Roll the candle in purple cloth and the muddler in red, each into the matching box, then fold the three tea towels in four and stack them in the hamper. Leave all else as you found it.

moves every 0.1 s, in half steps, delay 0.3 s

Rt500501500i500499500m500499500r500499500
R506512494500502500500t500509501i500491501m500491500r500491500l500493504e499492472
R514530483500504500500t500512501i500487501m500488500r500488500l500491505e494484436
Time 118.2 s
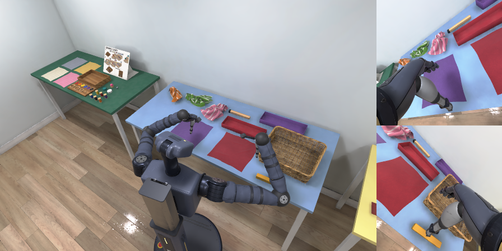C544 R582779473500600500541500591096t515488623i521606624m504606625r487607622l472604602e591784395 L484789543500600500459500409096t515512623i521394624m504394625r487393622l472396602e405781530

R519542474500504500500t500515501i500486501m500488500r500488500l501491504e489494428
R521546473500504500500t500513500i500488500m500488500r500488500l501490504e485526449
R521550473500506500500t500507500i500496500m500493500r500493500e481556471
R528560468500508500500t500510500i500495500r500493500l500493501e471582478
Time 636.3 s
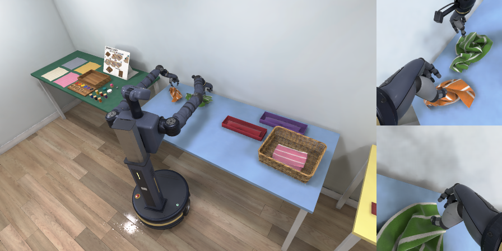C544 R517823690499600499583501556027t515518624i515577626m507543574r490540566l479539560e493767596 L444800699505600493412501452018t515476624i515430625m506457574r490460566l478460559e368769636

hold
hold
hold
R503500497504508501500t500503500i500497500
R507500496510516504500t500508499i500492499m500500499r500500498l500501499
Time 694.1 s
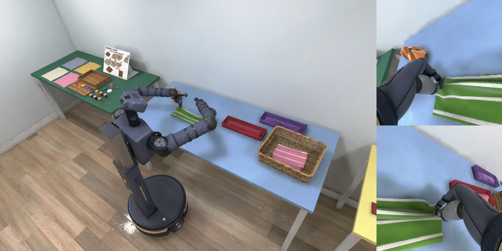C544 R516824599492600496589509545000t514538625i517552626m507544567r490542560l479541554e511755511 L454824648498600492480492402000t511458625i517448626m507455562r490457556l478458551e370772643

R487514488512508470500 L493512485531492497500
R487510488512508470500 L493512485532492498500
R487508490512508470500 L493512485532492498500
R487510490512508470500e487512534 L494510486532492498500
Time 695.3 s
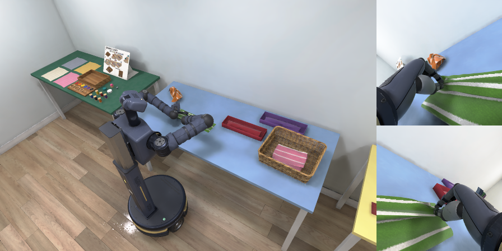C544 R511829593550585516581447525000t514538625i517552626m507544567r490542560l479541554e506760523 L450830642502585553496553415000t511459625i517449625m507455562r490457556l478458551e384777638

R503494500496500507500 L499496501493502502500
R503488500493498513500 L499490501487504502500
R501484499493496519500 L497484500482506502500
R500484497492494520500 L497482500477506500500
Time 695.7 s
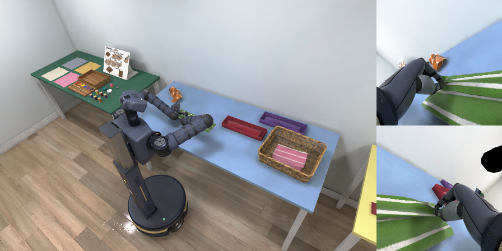C544 R511830593552584517580446525000t514538625i517552626m507544567r490542560l479541554e506760524 L450830642502584554497554416000t511459625i517449625m507455562r490457556l478458551e386776637

R501482496492494523500 L496482499476506502500e469476512
R500482494489492526500 L494482497475506503500
R498482493488492527500 L494482497472506503500
R498480493489492529500e511478463 L494484497469508503500
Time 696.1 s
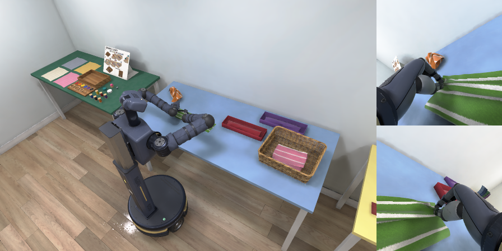C544 R511827593541590513585457530000t514538625i517552626m507544567r490542560l479541554e508757519 L450827642503590543493543410000t511459625i517449625m507455562r490457556l478458551e380774640

R498482493489492529500e509480464 L491484497469508503500
R498482493489492529500e506484470 L491484495469508503500
R496486490486492529500 L491486492469508503500
R496486490485492527500 L491486492469510506500
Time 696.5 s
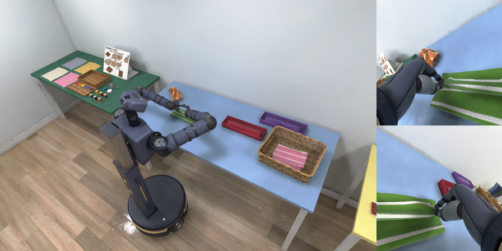C544 R510824591521597508590477537000t514538625i517552626m507544567r490542560l479541554e511752511 L448824640502597523487523404000t511459625i517448626m507455562r490457556l478458551e373770642

R494488486485492527500 L489488492469510506500
R491488486485492527500 L488488489469508506500
R490490485486492526500 L488490486472508506500
R488492483488492524500 L487492485475508506500
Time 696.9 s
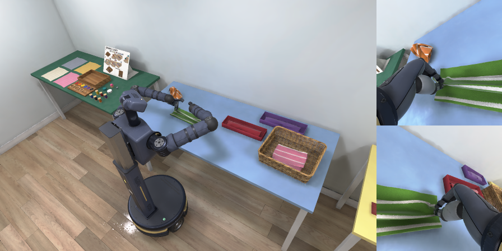C544 R509821589500600499590500544000t514538625i517552626m507544567r490542560l479541554e512750505 L446821638499600500480500402000t511458625i517448626m507455562r490457556l478458551e367768643

R490494482488492521500 L486496486475506506500
R491494483489492520500 L488496486476506505500
R491496486490494519500 L488498486480506503500
R493498487492496514500 L491498489485506505500
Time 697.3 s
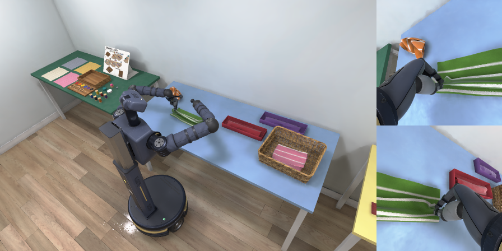C544 R506818585482598488585522548000t514538625i517552626m507544567r490542560l479541554e513750501 L444819634494598480475479406000t511458624i517448626m507455562r490457556l478458551e362767644

R496498493495498509500 L494498494
hold
L499498499499500499500
hold
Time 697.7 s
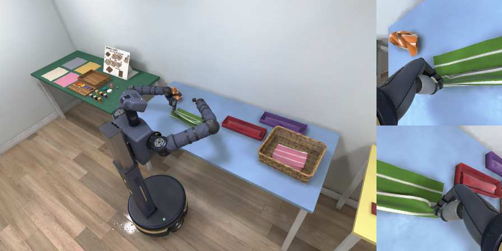C544 R503817582470593480579536550000t514538625i517552626m507544567r490542560l479541554e514751500 L441818631489593465472464411000t510458624i517448626m507455562r490457556l478458551e360768644

L500500500
hold
hold
hold
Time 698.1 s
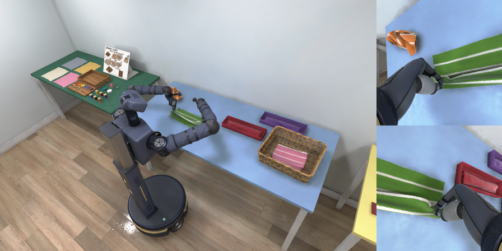C544 R503817582468593479578538549000t514538625i517552626m507544567r490542560l479541554e514751500 L441818631489593464471462412000t510458624i517448626m507455562r490457556l478458551e359768644

hold
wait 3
R503504506504500496500 L503504503506498500500
R507506510507502490500e497494506 L507506507511498497500
R510510515508502486500e497492506 L510508510515498495500e507494498
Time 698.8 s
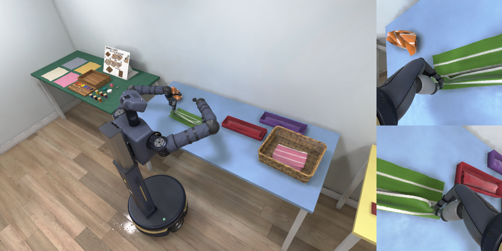C544 R503817582468593479578538549000t514538625i517552626m507544567r490542560l479541554e514751500 L441818631489593464471463412000t510458624i517448626m507455562r490457556l478458551e360768644

R512508517510502484500 L510512510517498497500
R512512517511502483500 L510512510520496497500
R512514517512504481500 L510514510523496494500
R510514515514504480500 L510512510524496492500
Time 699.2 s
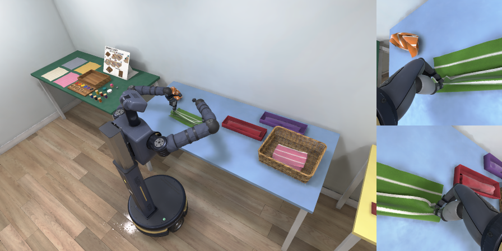C544 R505818584474595483581531550000t514538625i517552626m507544567r490542560l479541554e513750501 L442819632491595471472469409000t510458624i517448626m507455562r490457556l478458551e360768644

R509512514514504477500 L509512508525496494500
R506512511514504474500 L507512507528496494500
R507514510515504473500 L507514504531496494500
R506514508516504471500 L507512504532496492500
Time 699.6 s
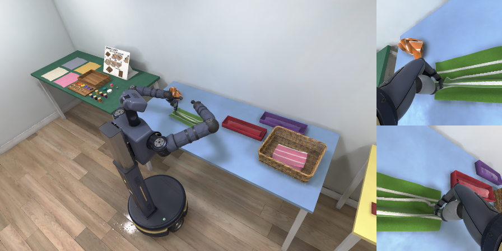C544 R508821588487599492585515550000t514538625i517552626m507544567r490542560l479541554e513751502 L445822635496599486474485405000t511458624i517448626m507455562r490457556l478458551e363768644

R504514507516504471500e495506520 L507512504531496491500
R502514507515504473500e496510518 L506514503530496492500e524506492
R502514507515504473500e495514523 L504514501530496492500e528506491
R503516506514502474500e496516521 L504512501528498494500
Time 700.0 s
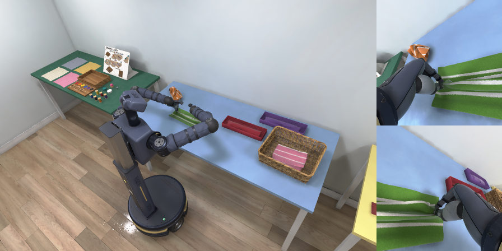C544 R510824590507600503587492548000t514538625i517552626m507544567r490542560l479541554e513753505 L447825637501600508476508403000t511458625i517448626m507455562r490457556l478458551e367770643

R501514504514502477500e495516523 L503512500527498495500
R500514503512502479500 L501512501527498495500
R500512503511502480500 L501512501524498495500
R500512503510502481500 L501512501520498497500
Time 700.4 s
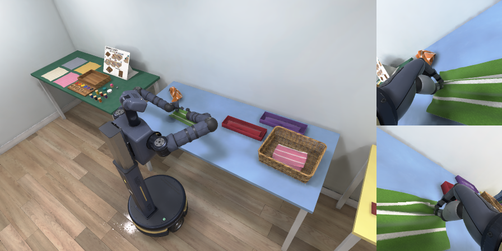C544 R512827592527595514585470544000t514538625i517552626m507544567r490542560l479541554e512755509 L448827639506595529480530407000t511459625i517449626m507455562r490457556l478458551e372772642

R500508503507500484500 L503510500517498497500
R500506500504500490500
hold
R500500500
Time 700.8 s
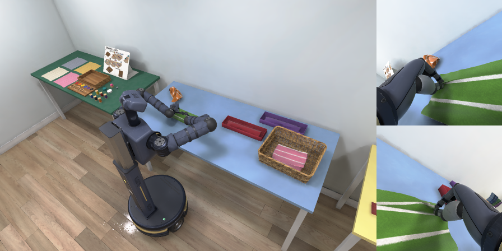C544 R512829593541589521579454539000t514538625i517552626m507544567r490542560l479541554e511759514 L448830640509589545482546413000t511459625i517449625m507455562r490457556l478458551e377775641

hold
R500500500499500501500 L499498501
R499492499496498507500 L499492501493502502500
R499482496492498514500 L497484500483504503500
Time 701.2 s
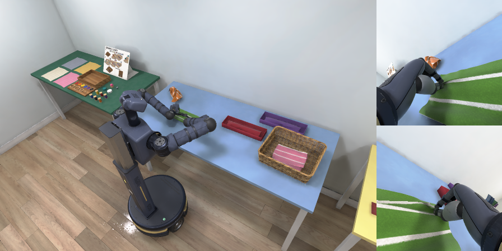C544 R512830594545586522577450539000t514538625i517552626m507544567r490542560l479541554e510761515 L449830640509587549483550415000t511459625i517449625m507455562r490457556l478458551e379776640

R497478492489498520500e507468473 L494478497479504505500
R496478490488496521500 L493478496476504505500
R493474487488496524500 L491478495473504505500
R490472485485496527500 L491476492472506506500e468476508
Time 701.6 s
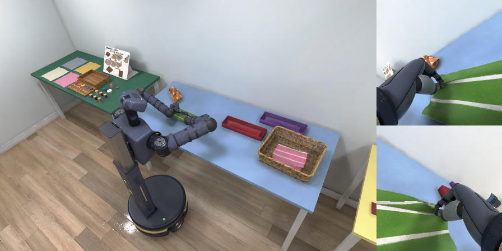C544 R512828593538590519580457541000t514538625i517552626m507544567r490542560l479541554e511759513 L448828640509590542481543412000t511459625i517449625m507455562r490457556l478458551e376774641

R487472482485494527500 L487474488470506508500e468474508
R487470479485494527500 L486474486470506508500
R483468475489492523500 L483474483473508505500
R477468469493490519500 L480474478480510500500
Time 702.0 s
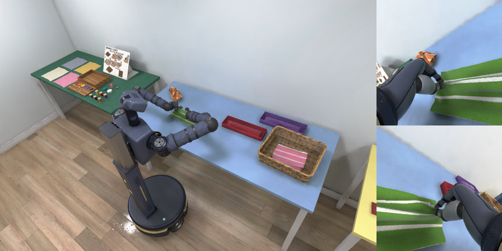C544 R509823590520597511585477547000t514538625i517552626m507544567r490542560l479541554e512752506 L446824637506597523476524406000t511459625i517448626m507455562r490457556l478458551e369770643

R472466462495490514500 L475472471486512500500
R468466455497488511500e502480449 L471474464489512500500
R468472453499488510500 L471478461490510499500
R468480453499490510500 L471486461491510497500
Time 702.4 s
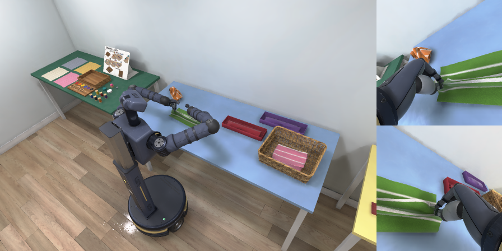C544 R504817583504600504584494554000t514538625i517552626m507544567r490542560l479541554e513748498 L442818632504600506470506405000t511458624i517448626m507455562r490457556l478458551e362767644

R469494457500494506500t502510497i501492497 L471496464
R469506460500496503500t501509498i500493498 L472506465497504500500e490494499
R471514464i501493498 L475512468e494498500
R474520467 L478516471
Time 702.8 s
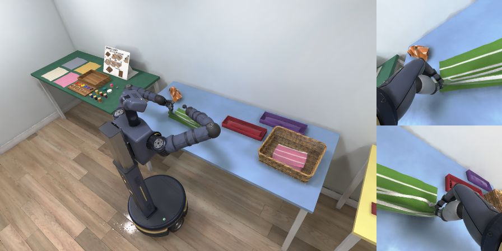C544 R497811574497600504580500560000t514538625i517552626m507544567r490542560l479541554e514745487 L436814624505600499462501407000t511458624i517448626m507455562r490457556l478458551e355765644

R477524469 L480520472
R481524474 L483520478
R488516483 L488514486
hold
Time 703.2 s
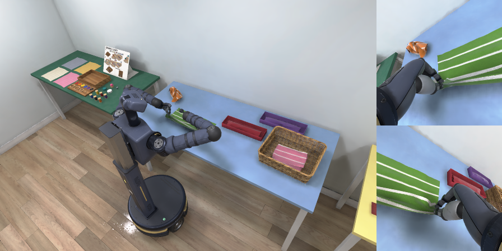C544 R491814566496600504579500561000t514539625i517553626m507544567r490542560l479541554e514747482 L431817617505600498461500408000t510458624i517448626m507455562r490457556l478458551e354766644

hold
hold
B497500500
B487500500
B473500500
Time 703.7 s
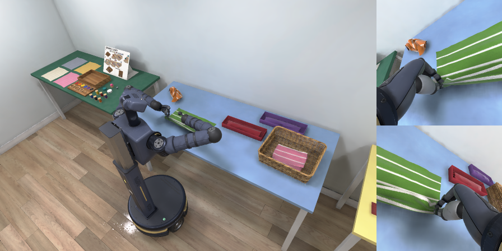C544 R489817563496600504579500561000t514539625i517553626m507544567r490542560l479541554e515749480 L428819615505600498461500408000t510458624i517448626m507455562r490457556l478458551e354768644

B466500500
B472500500
B486500500
hold
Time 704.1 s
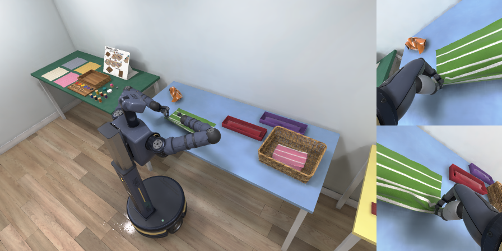C544 R486818560496600503579501561000t514539625i517553626m507544567r490542560l479541554e511749476 L425820611505600497461499408000t510458624i517448626m507455562r490457556l478458551e350768640

hold
hold
hold
hold
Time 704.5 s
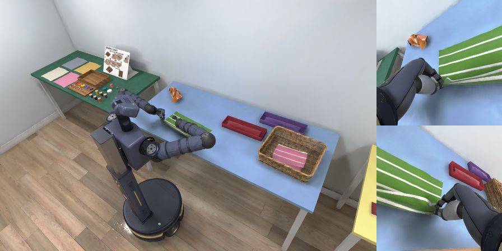C544 R479817553497600504579500561000t514539625i517553626m507544567r490542560l479541554e506749471 L419819605505600498461500408000t510458624i517448626m507455562r490457556l478458551e345768635

hold
hold
R500512500 L500510500
R500524497 L500520497
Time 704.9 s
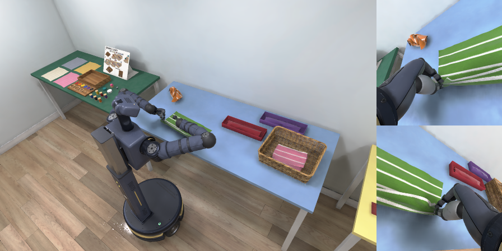C544 R479817554496600504579500561000t514539625i517553626m507544567r490542560l479541554e506749471 L419819605505600498461500408000t510458624i517448626m507455562r490457556l478458551e345768635

R501534499 L503528497
R504538499 L504530499
R503536497 L501528499
R500530497 L500524497
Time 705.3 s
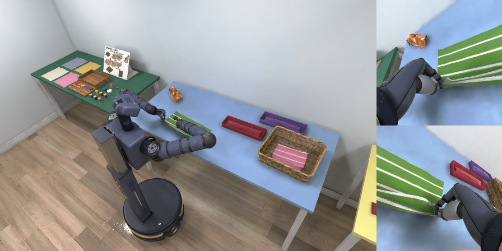C544 R480820554496600504579501561000t514539625i517553626m507544567r490542560l479541554e506750472 L420821605505600498461500408000t510458624i517448626m507455562r490457556l478458551e345769635

R499516499 L500514497
R500506500
L500500500
hold
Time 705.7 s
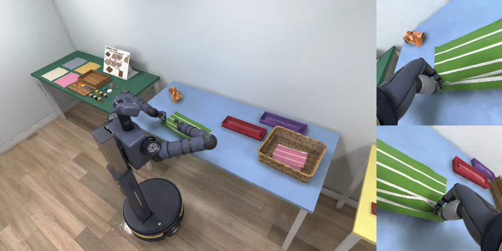C544 R480827553496600504579501561000t514539625i517553626m507544567r490542560l479541554e507755473 L420827605505600498461500408000t510458624i517448626m507455562r490457556l478458551e346772635

R500496500 L499496501
R503484503 L500488503
R503472506e497478497 L501478501
R504464507 L501470501
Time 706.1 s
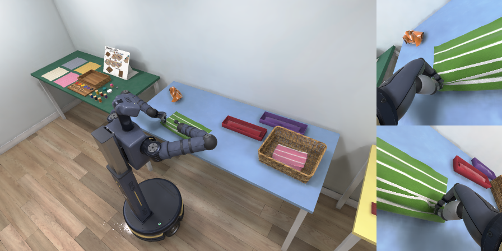C544 R480828553496600504579501561000t514539625i517553626m507544567r490542560l479541554e507755473 L420828605505600498461500408000t510458624i517448626m507455562r490457556l478458551e347773635

R504460507 L500468503
R504460507 L500466503
R504458507 L501464501
R506456508e496490496 L501462501e500474500
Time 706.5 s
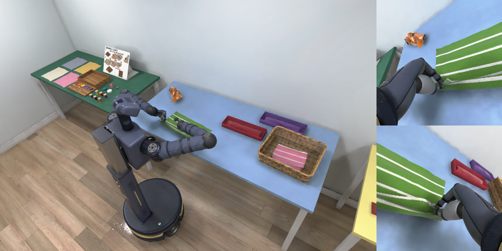C544 R481822555496600504579500561000t514539625i517553626m507544567r490542560l479541554e507752472 L420823605505600498461500408000t510458624i517448626m507455562r490457556l478458551e346771635

R506454508e491474497 L501460501
R504452507 L500458503
R503450506 L500456503
R503450506 L500456503
